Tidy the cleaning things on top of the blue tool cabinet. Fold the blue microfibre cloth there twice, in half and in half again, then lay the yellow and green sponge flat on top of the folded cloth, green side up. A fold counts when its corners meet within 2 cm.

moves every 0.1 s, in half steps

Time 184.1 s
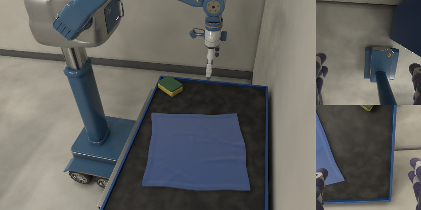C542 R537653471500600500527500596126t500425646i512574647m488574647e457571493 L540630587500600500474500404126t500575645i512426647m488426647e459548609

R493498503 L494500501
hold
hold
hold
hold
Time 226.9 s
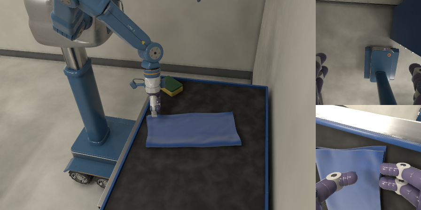C542 R482683439499594466499534594030t500476630i512523631m488523630e424566459 L540630587500600500474500404126t500575645i512426647m488426647e459548609

R490460507507518493500
R488456499513540489500
R486464485516558484500
R487474473517568483500
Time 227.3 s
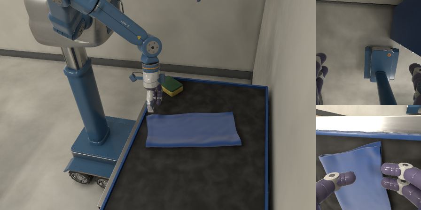C542 R482676439499597474525526593035t500473630i512526631m488526631e416565456 L540630587500600500474500404126t500575645i512426647m488426647e459548609

R488482469516572484500
R488488469517572487500
R487492471515572489500
R484494471514572491500
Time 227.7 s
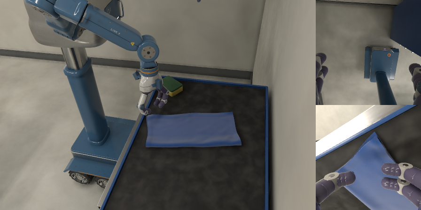C542 R482673434500599486569510571036t500473630i512526631m488526631e409570448 L540630587500600500474500404126t500575645i512426647m488426647e459548609

R484496471512572494500
R483502468511572495500
R485506467511572495500
R482510467511574498500
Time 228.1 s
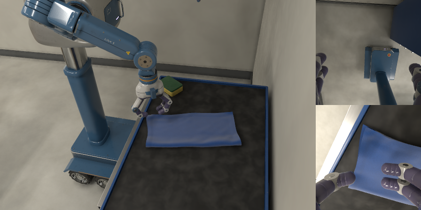C542 R481674428499600494594503534036t500473630i512526631m488526631e406576444 L540630587500600500474500404126t500575645i512426647m488426647e459548609

R481512469510566500500
R482508480507542500500
hold
hold
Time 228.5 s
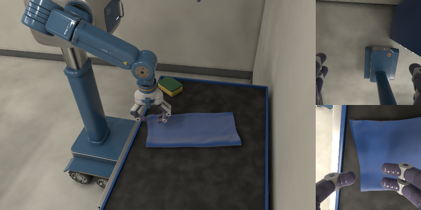C542 R480676423500600501600500497036t500473630i512526631m488526631e405580441 L540630587500600500474500404126t500575645i512426647m488426647e459548609

hold
hold
R480516503499500494500t500498500i500502500m500502500
R475536507500500490500
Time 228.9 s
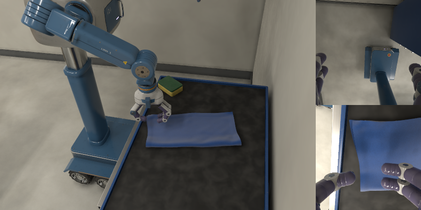C542 R480676423500600500600500497036t500473630i512526631m488526631e404581441 L540630587500600500474500404126t500575645i512426647m488426647e459548609

R474544509501502491500
R476540505501502496500
R479534505500500497500
R483528503
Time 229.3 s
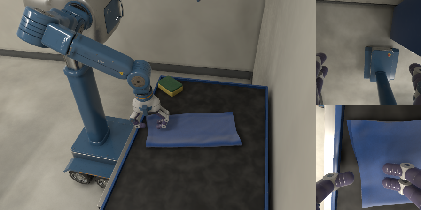C542 R479685425506600500600494497039t500471630i512528631m488528631e401587437 L539630587500600500474500404126t500575645i512426647m488426647e459548609

R483520503
R484514501
R484508501
hold
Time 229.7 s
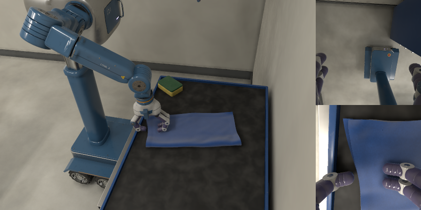C542 R479690425506600499600494497040t500471630i512528631m488528631e403587437 L540630587500600500474500404126t500575645i512426647m488426647e459548609

hold
R483500500
hold
hold
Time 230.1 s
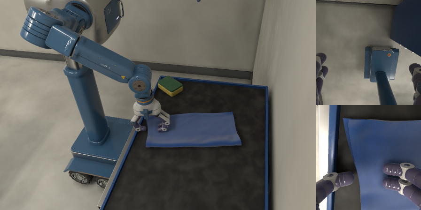C542 R479690425506600499600494497039t500471629i512528631m488528631e403587437 L540630587500600500474500404126t500575645i512426647m488426647e459548609

R486500502502500497500
R489500502502500494500t500499500
R492500501500500493500
R492502501500502493500
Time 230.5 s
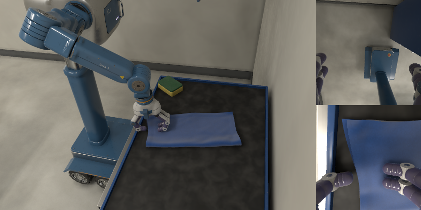C542 R479690425508600500600492497041t500470629i512528631m488528631e402588437 L540630587500600500474500404126t500575645i512426647m488426647e459548609

hold
R486502502501500496500
Rt500501501
Rt500500501
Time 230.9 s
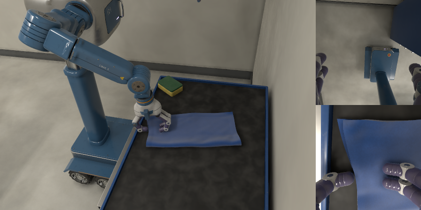C542 R480690425511599499599489497039t500471629i512528631m488528631e401589436 L540630587500600500474500404126t500575645i512426647m488426647e459548609

Rt500505501i500495500m500495500
R486496502t500505500
R489498502i500495500m500495500
R492498501i500495500m500495500
